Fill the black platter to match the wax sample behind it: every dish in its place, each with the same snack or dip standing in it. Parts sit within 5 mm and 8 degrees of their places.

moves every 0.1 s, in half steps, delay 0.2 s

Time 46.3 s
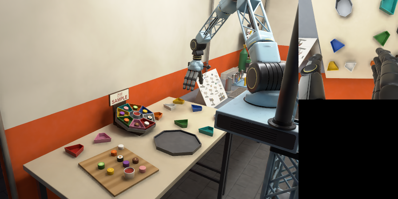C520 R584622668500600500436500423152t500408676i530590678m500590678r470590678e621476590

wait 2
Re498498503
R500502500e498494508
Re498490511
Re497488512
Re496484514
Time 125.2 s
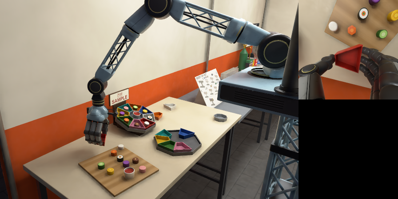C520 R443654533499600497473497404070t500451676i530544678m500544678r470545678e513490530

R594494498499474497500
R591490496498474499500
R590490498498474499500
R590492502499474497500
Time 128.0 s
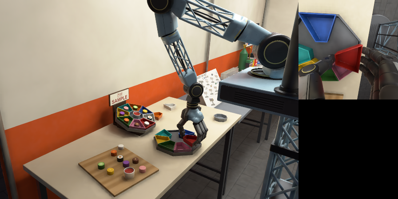C520 R560663548503600498579497438070t500451676i530544678m500544678r470545678e515487532

hold
hold
hold
R499502497
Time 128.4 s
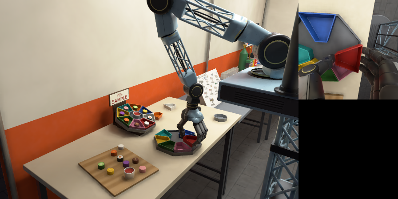C520 R560663548503600499579497438070t500451676i530544678m500544678r470545678e515487532

R499504497499498502500
R499508497
R501512498
R500516500
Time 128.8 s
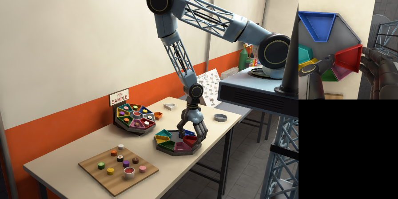C520 R559663547503600498579497439070t500451676i530544678m500544678r470545678e514488532

R502518501
R503518499
R500514500
R500510500
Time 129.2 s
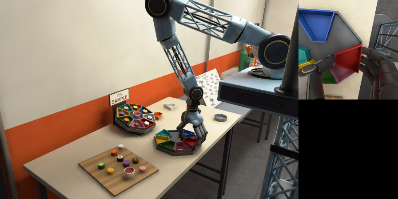C520 R560667547502600498579497439070t500451676i530544678m500544678r470545678e512494531

R500506500
hold
hold
hold
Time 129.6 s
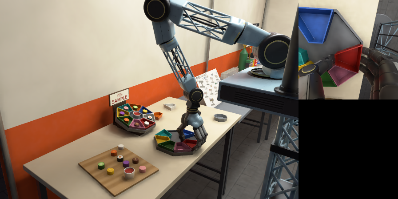C520 R560669547503600498579497439070t500451676i530544678m500544678r470544678e512495532

Rt500506499i500497500m500497500r500497500
Rt500501500i500499500m500499500r500500501
Rt500499500i500501500m500501500r500501500
Rr500501500
Rt500499500i500502500m500502500r500502500
R500502500i500502500m500502500
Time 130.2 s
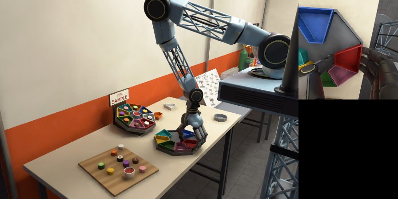C520 R559669547503600498579497439072t500449676i530545678m500545678r470545678e512495532

Rt500495500i500506500m500506500r500506500
Rt500491500i500511500m500511500r500512500
Rt500492500i500511500m500512500r500513500
Rt500496500i500506500m500506500r500507500
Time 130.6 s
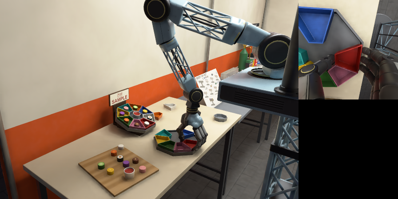C520 R559669547502600498579497439076t500448676i530547678m500547678r470547678e512495532

Ri500501500m500501500r500501500
Rt500501500r500498500
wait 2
R502492501
R503480499
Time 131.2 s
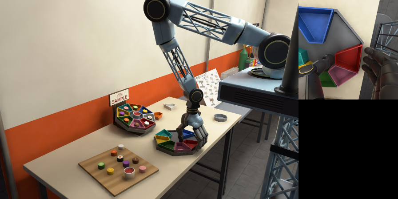C520 R559669547502600498579497439091t500442676i530556678m500556678r470556678e511495531

R502464501500502500500
R500452507500504500500e531436519
R500454523500512500500
R500466539500520500500
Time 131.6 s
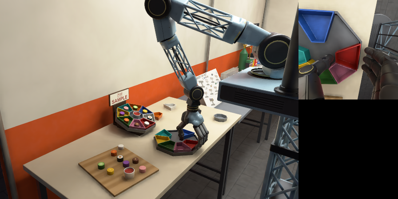C520 R560663547502600498579497438091t500442676i530556678m500556678r470556678e515487533

R499480556500528500500
R500492566500534500500
R501496568498536499500
R501496568498536499500
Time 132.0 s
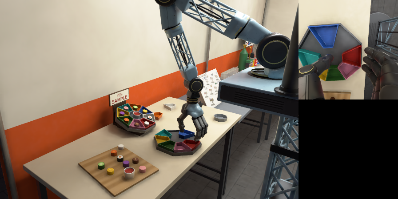C520 R559657557502600498567498426091t500442676i530556678m500556678r470556678e526477549

R499496567500536500500
R499496567500536500500
R499494567500536500500
R498494569500536500500
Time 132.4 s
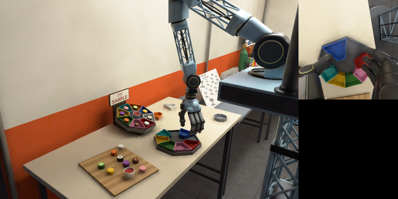C520 R560656570502600498547497412091t500442676i530556678m500556678r470556678e536474564

R498496569499536502500
R499498567499534502500
R501498568500534500500
R501498568502536501500
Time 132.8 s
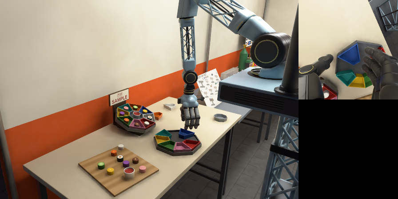C520 R559655587501600497517497402091t500442676i530556678m500556678r470556678e559470586

R504498568502536501500
R505498569499536502500
R502496571499536502500
R497496571500536500500
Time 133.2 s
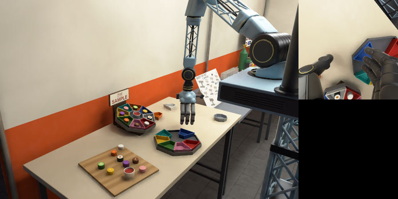C520 R560655602500600497490497401091t500442676i530556678m500556678r470556678e575471597

R490496567500534500500e535508523
R485496563502534501500
R470496561502536501500
R453498558500536500500
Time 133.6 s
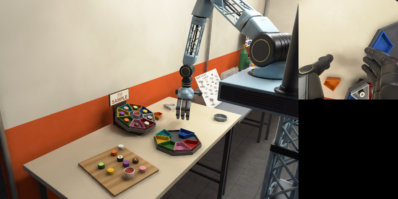C520 R559654617499600497464497407091t500442676i530556678m500556678r470556678e584473603

R440500557500534500500
R434500556502534501500
R432500550502530501500
R433500546500522500500
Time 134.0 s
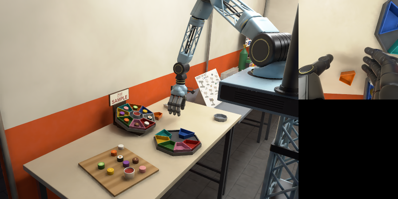C520 R548654630499600497440497420091t500442676i530556678m500556678r470556678e582478605

R428502546500512500500
R425504544
R425506544502500501500
R431510540
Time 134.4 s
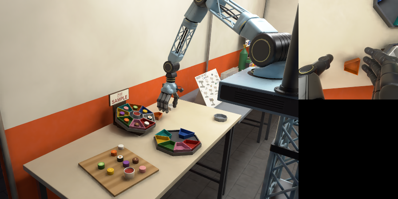C520 R533654640498600497429497430091t500442676i530556678m500556678r470556678e576485606

R450518533
R467524524
R483524513
R491518507
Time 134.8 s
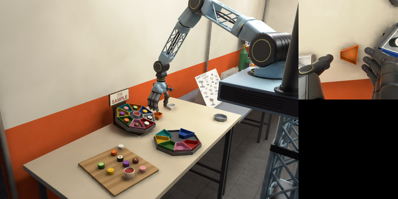C520 R520657648498600497429497430091t500442676i530556678m500556678r470556678e571494608

hold
hold
hold
hold
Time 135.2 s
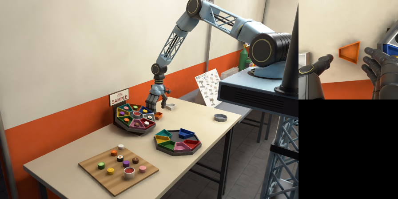C520 R518660650498600498429497429091t500442676i530556678m500556678r470556678e570497608

hold
R502506501
R500512500
R499522502
R497532501
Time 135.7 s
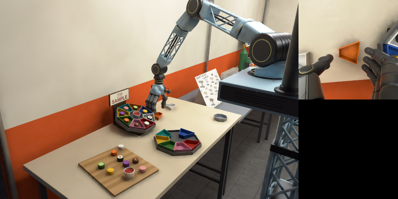C520 R518661650498600498429497429091t500442676i530556678m500556678r470556678e570498608

R498538499
R497536501
R499528502
R500516500
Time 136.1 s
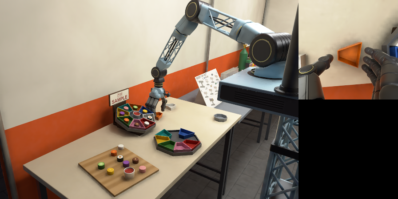C520 R517668650498600498429497429091t500442676i530556678m500556678r470556678e568504610

R501506498
hold
hold
hold
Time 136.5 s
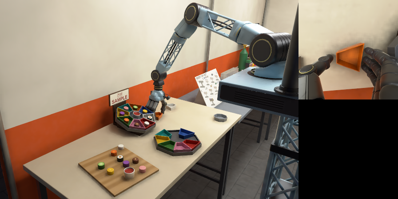C520 R517671650498600498429497429091t500442676i530556678m500556678r470556678e568506610

Rt500503500i500496500m500496500r500496500
Rt500505500i500494500m500495500r500495500
Rm500495500r500495500
Rt500505500i500495500m500495500r500495500
Rt500505500i500495500m500495500r500495500
Rt500505500i500495500m500495500r500495500
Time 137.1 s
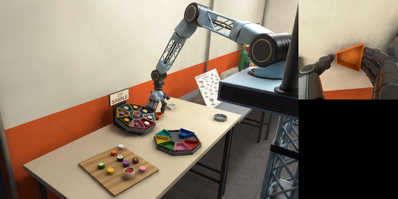C520 R517671650498600498429497429082t500446676i530551678m500552678r470551678e568506610

Rt500505500i500495500m500495500r500495500
Rt500505500i500495500m500495500r500495500
Rt500499500i500495500m500495500r500495500
Rt500503500i500499500m500499500r500499500
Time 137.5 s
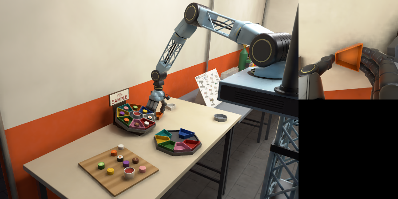C520 R517671650498600498429497429073t500450676i530546678m500546678r470547678e568506610

Rt500508499i500498500m500498500r500498500
Rt500514499i500497500m500497500r500496500
Rt500514498i500495499m500495499r500495499
Rt500513498i500493499m500493499r500493499
hold
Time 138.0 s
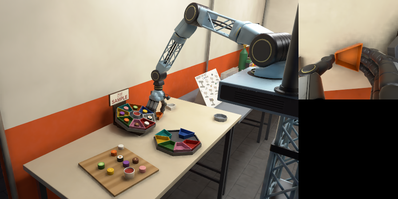C520 R517671650498600498429497429071t500452676i530545678m500546678r470546678e568506610

hold
R500490500
R500478500
R502458501500502500500
R504442500500504500500
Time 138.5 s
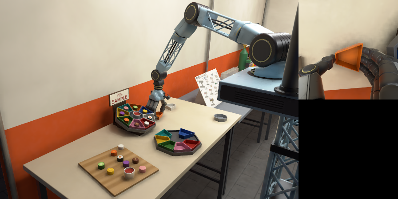C520 R517670650498600498429497429070t500452676i530545678m500545678r470546678e568505610

R513442494500510500500
R525456485500518500500
R537472478500526500500
R545484471498534499500
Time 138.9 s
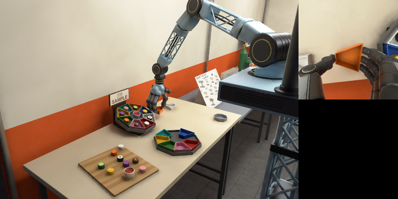C520 R520658649497600499424497435070t500452676i530545678m500545678r470546678e571493607

R550490472498536499500
R551490473500536500500
R554492469500536500500
R553492466498536499500
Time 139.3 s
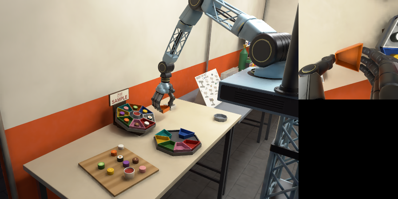C520 R529655643497600499411497455070t500452676i530545678m500545678r470546678e572486605

R546494467498536499500
R537494469498536499500
R524496463498536499500
R516498461501536498500
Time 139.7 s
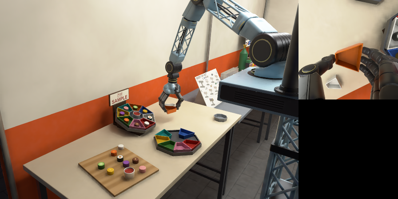C520 R541654635497600500401497485070t500452676i530545678m500545678r470546678e573478601

R510500460501536498500
R509500461498536499500
R507500465498536499500
R505500464500536500500
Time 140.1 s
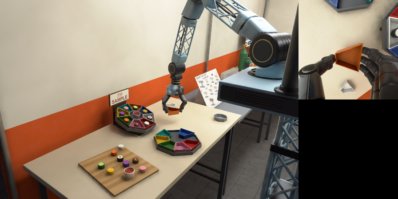C520 R544654627497600501401497513070t500452676i530545678m500545678r470546678e568475596

R505498461500536500500
R508498460500536500500
R509498461500536500500
R509500461500536500500
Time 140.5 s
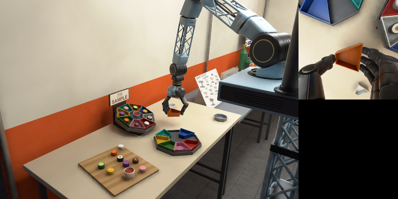C520 R545653619497600501408497540070t500452676i530545678m500545678r470546678e564473592

R508498460500536500500
R508498460500536500500
R505498461500536500500
R502502457498536499500
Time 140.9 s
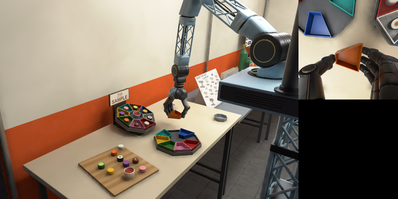C520 R547653610498600502423497564070t500452676i530545678m500545678r470546678e561471588

R497504454498536499500
R492504451500536500500
R486502450500536500500
R483500450500536500500
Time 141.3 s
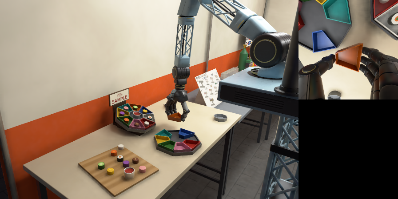C520 R547654602499600502441497581070t500452676i530545678m500545678r470546678e558470586

R483502450500536500500
R484504449500536500500
R486506450500534500500
R486510454500530500500
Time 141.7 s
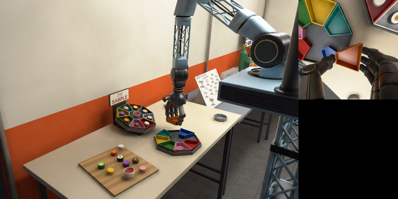C520 R543655589499600503469497595070t500452676i530545678m500545678r470546678e551470579

R487522467500524500500
R492534481500514500500
R498532492500506500500
R499524497
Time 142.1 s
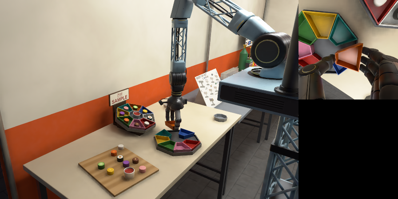C520 R540659582500600503487497599070t500452676i530545678m500545678r470546678e547475578

hold
hold
hold
R502500501
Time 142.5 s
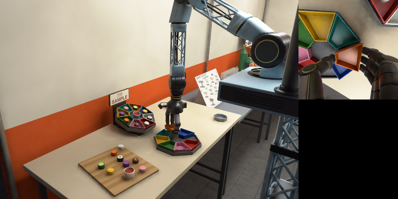C520 R540662581500600503488497599070t500452676i530545678m500545678r470546678e546478580

hold
R500500500
hold
R500500500
R501504498500502500500
R501510498
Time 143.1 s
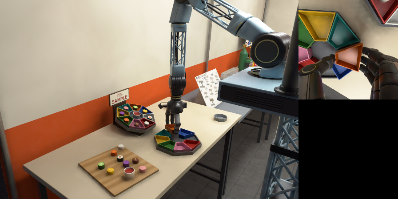C520 R540663581500600503488497599070t500452676i530545678m500545678r470546678e547478581

R501514498
R498516499
R498518499
R500518500
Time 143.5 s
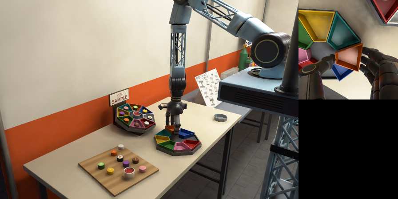C520 R540665581500600503489497599070t500452676i530545678m500545678r470546678e546480582

R500516500
R500510500
R501506498
hold
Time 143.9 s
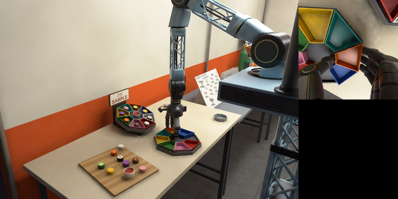C520 R540669581500600503488497599070t500452676i530545678m500545678r470546678e546484584

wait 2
R502502501t500506500i500496500m500496500r500496500
Rt500499500i500499500m500499500r500499500
Ri500501500m500501500r500501500
hold
